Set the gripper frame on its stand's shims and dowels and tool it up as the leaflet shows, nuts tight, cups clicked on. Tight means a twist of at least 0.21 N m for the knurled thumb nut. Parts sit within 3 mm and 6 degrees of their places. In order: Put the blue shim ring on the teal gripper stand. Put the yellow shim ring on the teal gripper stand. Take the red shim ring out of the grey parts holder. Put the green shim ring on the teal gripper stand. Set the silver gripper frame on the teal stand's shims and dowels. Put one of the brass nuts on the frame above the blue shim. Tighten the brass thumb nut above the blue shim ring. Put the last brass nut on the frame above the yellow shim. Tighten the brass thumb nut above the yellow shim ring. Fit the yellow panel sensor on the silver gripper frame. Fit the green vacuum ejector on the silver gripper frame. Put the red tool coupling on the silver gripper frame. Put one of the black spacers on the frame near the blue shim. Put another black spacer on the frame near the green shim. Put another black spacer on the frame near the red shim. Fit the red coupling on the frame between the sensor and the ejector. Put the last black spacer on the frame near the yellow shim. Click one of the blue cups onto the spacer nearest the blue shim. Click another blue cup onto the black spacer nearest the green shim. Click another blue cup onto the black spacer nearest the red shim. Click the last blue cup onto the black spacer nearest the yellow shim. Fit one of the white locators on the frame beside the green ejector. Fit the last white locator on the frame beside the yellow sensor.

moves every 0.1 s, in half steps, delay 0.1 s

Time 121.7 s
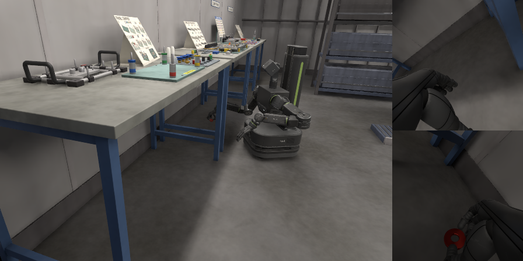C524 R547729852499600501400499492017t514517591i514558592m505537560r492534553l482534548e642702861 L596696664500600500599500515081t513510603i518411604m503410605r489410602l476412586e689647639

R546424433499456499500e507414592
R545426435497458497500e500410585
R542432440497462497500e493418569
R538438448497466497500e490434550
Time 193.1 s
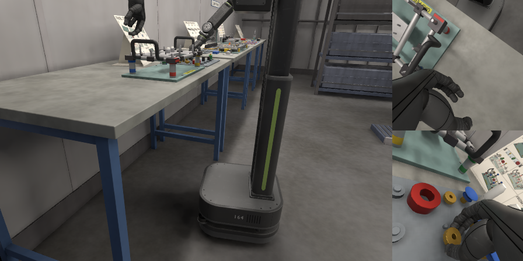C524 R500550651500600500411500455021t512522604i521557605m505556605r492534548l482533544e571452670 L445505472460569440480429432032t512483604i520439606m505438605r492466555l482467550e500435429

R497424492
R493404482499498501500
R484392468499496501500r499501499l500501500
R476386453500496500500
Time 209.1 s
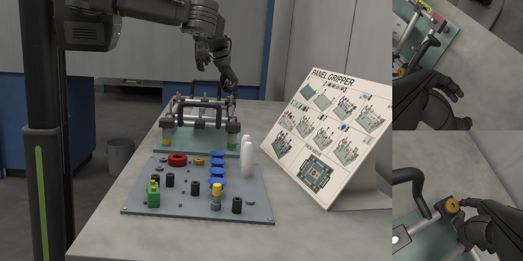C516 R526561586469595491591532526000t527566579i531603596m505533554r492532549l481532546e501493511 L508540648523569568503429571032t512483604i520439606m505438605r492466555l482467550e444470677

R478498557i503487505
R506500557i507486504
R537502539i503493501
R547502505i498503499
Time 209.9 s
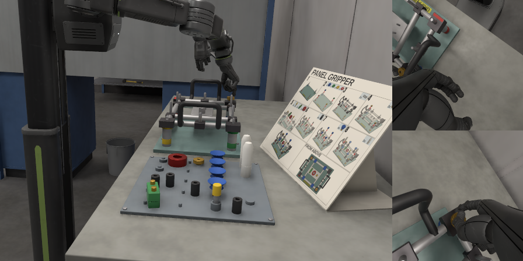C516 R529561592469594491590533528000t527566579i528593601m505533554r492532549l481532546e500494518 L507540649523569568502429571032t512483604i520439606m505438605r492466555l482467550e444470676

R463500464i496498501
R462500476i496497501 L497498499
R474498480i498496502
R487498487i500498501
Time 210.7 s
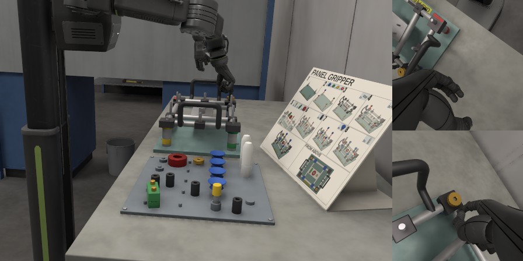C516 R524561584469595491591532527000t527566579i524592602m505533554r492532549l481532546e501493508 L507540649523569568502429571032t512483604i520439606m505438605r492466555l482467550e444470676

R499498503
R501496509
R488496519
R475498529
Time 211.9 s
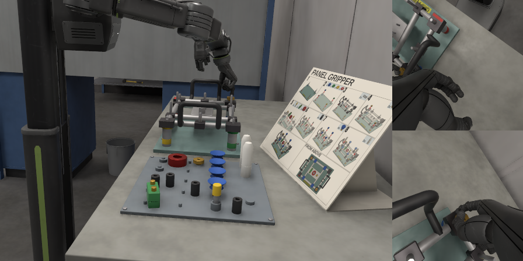C516 R529561593468594490590533527000t527566579i527594601m505533554r492532549l481532546e499496517 L508540649523569568502430571032t512483604i520439606m505438605r492466555l482467550e444470676

R478498455i498499500
R460498468i498498501
R450498494i498497501
R454498516
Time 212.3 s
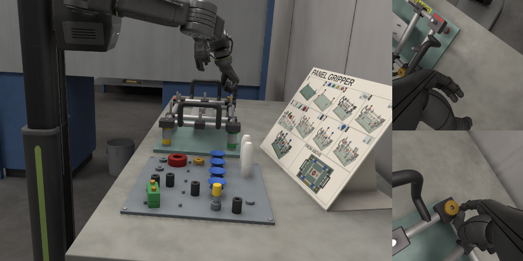C516 R526561586469595491591532527000t527566579i524596600m505533554r492532549l481532546e501494510 L507539649523569568502429571032t512483604i520439606m505438605r492466555l482467550e444470676

R468498537i501496502
R486500550
R511500549i507498501
R535500535i506502500
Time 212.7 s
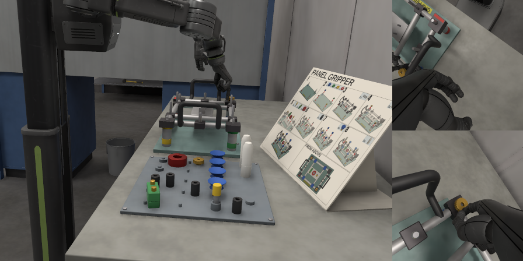C516 R521560590469595491591532526000t527566579i519587604m505533554r492532549l481532546e500495515 L507539648523569568502429571032t512483604i520439606m505438605r492466555l482467550e444470676

R548500507i505506498
R548500479i503508497
R528498458i501506497
R506498448i500503499e511490459
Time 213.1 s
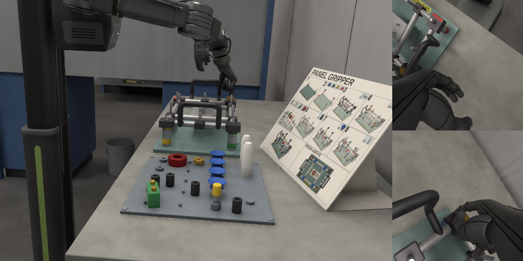C516 R528561594468594490590533527000t527566579i528590603m505533554r492532549l481532546e499496519 L507540650523569568502430571032t512483604i520439606m505438605r492466555l482467550e444470676

R480498454
R460498468i499499501
R449498493i498496502
R452498517i498494502
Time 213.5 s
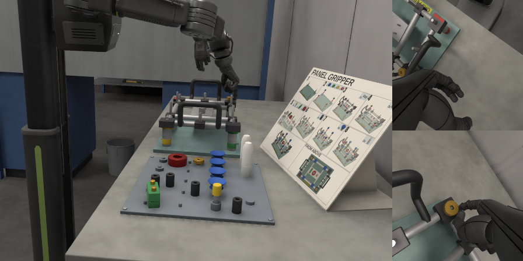C516 R527561586469595491591532527000t527566579i527598599m505533554r492532549l481532546e501494511 L507539649523569568503429571032t512483604i520439606m505438605r492466555l482467550e444470676

R467500538
R484500551i504493503
R509500550i508496502
R534500538i507501500
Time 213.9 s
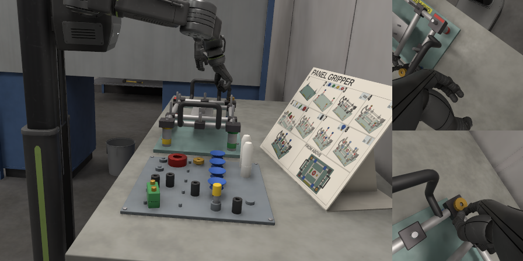C516 R521561590469595491591532526000t527566579i518587603m505533554r492532549l481532546e500495514 L507539648523569568502429571032t512483604i520439606m505438605r492466555l482467550e443470676

R549500508i505505498
R549500480i503508497
R530500457
R507498445i500504499e510492454
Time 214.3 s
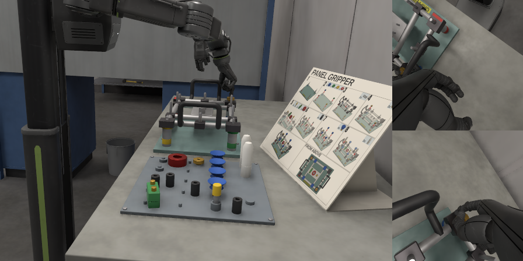C516 R529561593468594490590533527000t527566579i528591602m505533554r492532549l481532546e499496518 L507540650523569568502430571032t512483604i520439606m505438605r492466555l482467550e444470676

R479498452i499501500e509490453
R458498469i499500500
R450498494i498498501
R452498517i498497501
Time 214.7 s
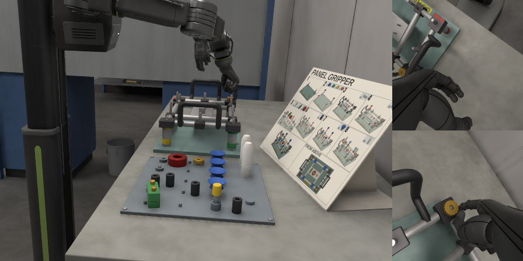C516 R527561586469595491591532527000t527566579i526598599m505533554r492532549l481532546e501494511 L508539649523569568503429571032t512483604i520439606m505438605r492466555l482467550e444470676

R467498538i500496502
R484500551i504495502
R509500550i509495502
R532502542i512500501
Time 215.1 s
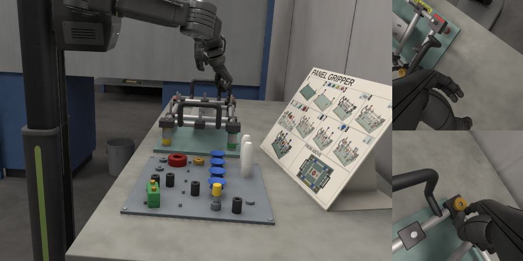C516 R522561589469595491591532525000t527566579i514590602m505533554r492532549l481532546e500495514 L507539648523569568503429571032t512483604i520439606m505438605r492466555l482467550e444470676

R548502514i508504500
R551500484i505508498
R531500458i502506498
R507498445i500505498e510492454
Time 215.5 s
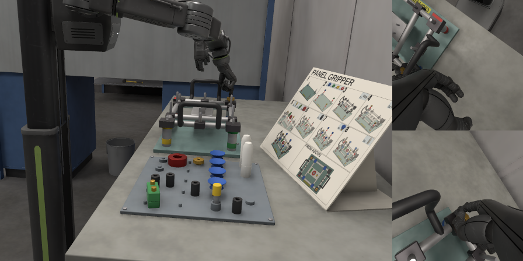C516 R528561594468594490590533527000t527566579i528588604m505533554r492532549l481532546e499496519 L507540650523570568502430571032t512483604i520439606m505438605r492466555l482467550e444470676

R478496450i498503499e510490454
R461496465i497500500e507492465
R461498477i499499501
R474500483i499497501
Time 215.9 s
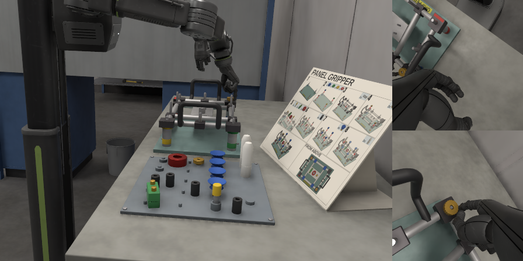C516 R526561585469595491591532527000t527566579i525597600m505533554r492532549l481532546e501494510 L507539649523569568502429571032t512483604i520439606m505438605r492466555l482467550e443470677

R487500487i500497501
Ri499497501
Ri499498501
hold
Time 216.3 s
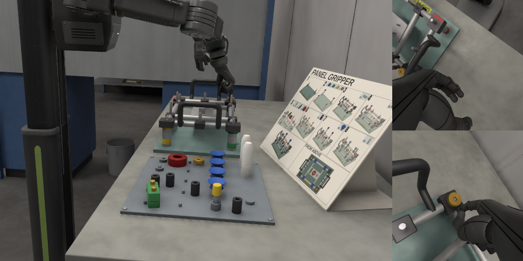C516 R524561584469595491591532527000t527566579i525594601m505533554r492532549l481532546e501494508 L507540649523569568502429571032t512483604i520439606m505438605r492466555l482467550e444470676

hold
R497486499
R497476499
R499470498e503478501
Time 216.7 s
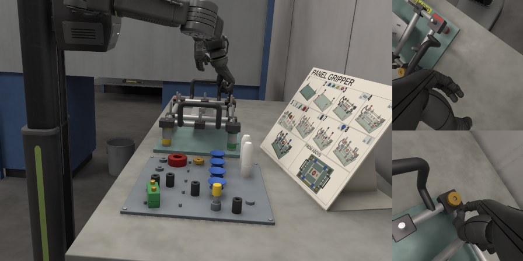C516 R524561584469595491591533527000t527566579i525592602m505533554r492532549l481532546e501494508 L507540649523569568502429571032t512483604i520439606m505438605r492466555l482467550e444470676

R498474497e503476501
R498482497e502482503
Re501490502
hold
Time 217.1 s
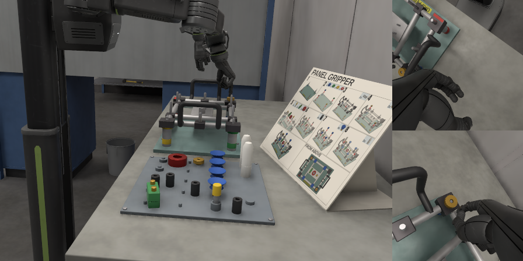C516 R524556584469595491591532527000t527566579i525592602m505533554r492532549l481532546e502490508 L507539649523569568502429571032t512483604i520439606m505438605r492466555l482467550e444470676

hold
hold
hold
Rt500494507i498500500
Rt498476521i494499501m500501502r500500501
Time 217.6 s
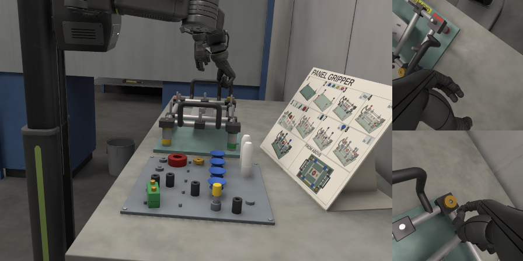C516 R524556584469595491591533527000t527566579i525592602m505533554r492532549l481532546e502490508 L507539649523569568502429571032t512483604i520439606m505438605r492466555l482467550e444470676

Rt492451527i491497502m500501504r500501503l500500502
Rt489436519i492497502m500502507r500501505l501501503
Rt488446506i494497501r500502505l501501503
Rt491465497m500502504l501501503
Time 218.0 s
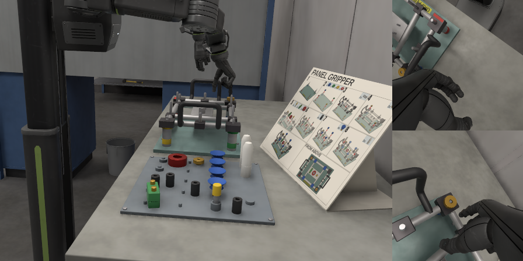C516 R524556584469595491591533527036t520514607i515590604m505535559r492533553l482532548e502490508 L507540649523569568502429571032t512483604i520439606m505438605r492466555l482467550e444470676

Ri498500500
Rm500501501
R499498498500498500500t499504501i499497501
R497494499501490497500t500511501i500492501
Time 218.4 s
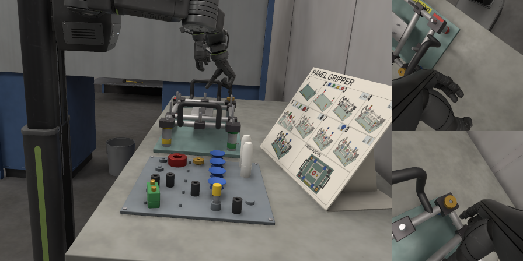C516 R524556584469595491591533527060t513490603i513589604m505536562r492534555l482533550e502490508 L507540649523569568502429571032t512483604i520439606m505438605r492466555l482467550e444470676

R498490501502480496500t500511501i500488501
R502484503503470494500t500511500i500488501
R504482507503462494500t500510500i500488500
R508484509505456492500t500511500i500488500
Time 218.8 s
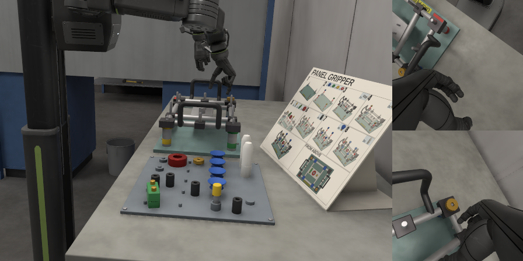C516 R524554584473595488587530539040t513503605i513576606m505536562r492534555l482533550e502489507 L507540649523569568502429571032t512483604i520439606m505438605r492466555l482467550e444470676

R509488511505454492500t500504500i500496500
R512492512505454492500t501518498i501483498m500500498r500500498l500500499
R512494512507454491500t500501500i500497500m500500501r499500500l500501500
R513496513508454493500t500502500m500500501l500500501
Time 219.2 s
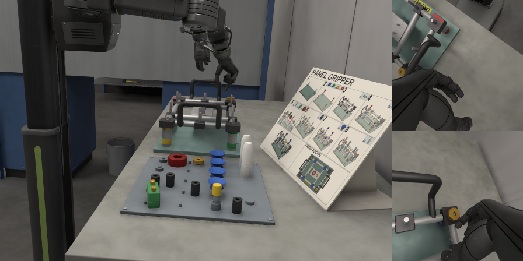C516 R527553587481597484574525562020t513516604i513561605m505536561r492534554l482533550e502489506 L507540649523569568502429571032t512483604i520439606m505438605r492466555l482467550e444470676

R510496513508456493500r500500501l500500501e499504498
R510498513508456493500e499506503
R512500512509456495500e500510507
R513502513509454495500
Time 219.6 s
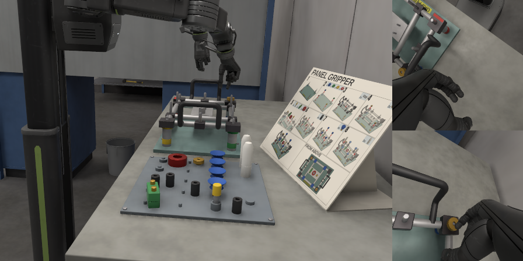C516 R529552589489598484555520581023t513514605i513564605m505536563r492534555l482533550e502490506 L507539649523569568502429571032t512483604i520439606m505438605r492466555l482467550e444470676

R512504512509454495500
R512504512510454497500
R512506512510454497500
R512506512510454497500
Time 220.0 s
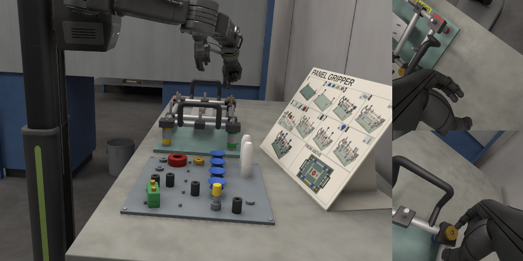C516 R532553592495599486531515594023t513514605i513564605m505536563r492534555l482533550e501493507 L507540649523569568502429571032t512483604i520439606m505438605r492466555l482467550e444470676

R511508510510454497500
R510510508511456498500
R510512508511456498500
R509514507509454499500
